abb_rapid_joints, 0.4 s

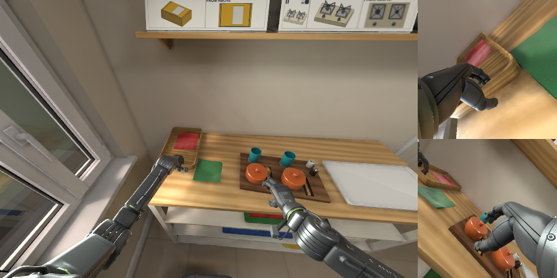R joints -13 60 -27 142 -15 -51 66, 407 -202 1019, 46 8 -88, 87 15 47, 52, tips 12 7 105, 20 72 105, 5 72 105, -9 34 55, -18 33 50. L joints 23 19 -24 81 9 -55 24, 605 199 884, 11 0 -99, -99 0 -11, 33, tips 12 -16 104, 20 -62 105, 5 -62 106, -9 -34 55, -18 -33 49. Torso joints 852. Base. Head 4 42. Camera 136 5 1529, 74 5 -67, 7 -100 0
T_ROB_R: MoveAbsJ [-13.0,60.1,-26.6,141.6,-14.9,-50.8,65.7], vmax, fine, tool0;
T_ROB_R: g_MoveTo 52.4;
T_ROB_R: Set_thumb [12.4,6.8,104.8];
T_ROB_R: Set_index [19.9,71.8,105.2];
T_ROB_R: Set_middle [5.4,71.9,105.3];
T_ROB_R: Set_ring [-8.5,33.9,55.2];
T_ROB_R: Set_little [-17.7,32.8,50.0];
T_ROB_L: MoveAbsJ [22.8,18.7,-24.3,80.8,9.3,-54.8,23.9], vmax, fine, tool0;
T_ROB_L: g_MoveTo 33.3;
T_ROB_L: Set_thumb [12.4,-16.3,104.0];
T_ROB_L: Set_index [19.7,-62.2,105.4];
T_ROB_L: Set_middle [4.9,-62.3,105.6];
T_ROB_L: Set_ring [-8.6,-33.5,54.9];
T_ROB_L: Set_little [-17.8,-33.1,48.9];
Set_torso [851.6];
Set_base [0.0,0.0,0.0];
Set_head [4.0,41.9];

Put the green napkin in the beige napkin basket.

T_ROB_R: Set_thumb [12.5,7.3,104.7];
T_ROB_R: Set_index [19.9,72.0,105.2];
T_ROB_R: Set_little [-17.4,32.8,49.3];
T_ROB_L: MoveAbsJ [22.8,19.1,-24.1,81.9,9.6,-55.8,23.8], vmax, fine, tool0;
T_ROB_L: g_MoveTo 33.6;
T_ROB_L: Set_thumb [12.7,-16.9,104.1];
T_ROB_L: Set_index [19.6,-61.5,105.4];
T_ROB_L: Set_middle [4.8,-62.2,105.6];
T_ROB_L: Set_ring [-8.6,-33.3,54.6];
T_ROB_L: Set_little [-17.9,-33.1,49.3];
